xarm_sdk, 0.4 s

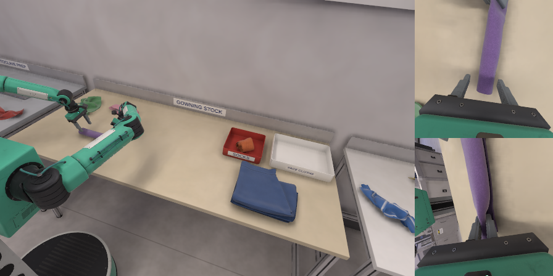R 615 -62 29, -69 23 -69, 71 -2 -71, 11. L 619 125 68, 13 -20 -97, -99 3 -14, 64. Base. Camera -236 -860 901, 76 18 -62, 29 -96 7
right.set_servo_cartesian([615.0, -62.2, 28.6, -134.2, -8.6, 79.9])
right.set_gripper_position(88)
left.set_servo_cartesian([619.1, 125.0, 67.6, -171.6, -11.4, -93.5])
left.set_gripper_position(491)
base.move(0.0, 0.0, 0.0)

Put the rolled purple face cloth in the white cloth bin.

right.set_servo_cartesian([617.5, -62.4, 26.2, -126.4, -7.3, 79.2])
right.set_gripper_position(54)
left.set_servo_cartesian([616.1, 125.8, 64.2, -168.6, -11.3, -94.1])
base.move(0.0, 0.1, 0.0)
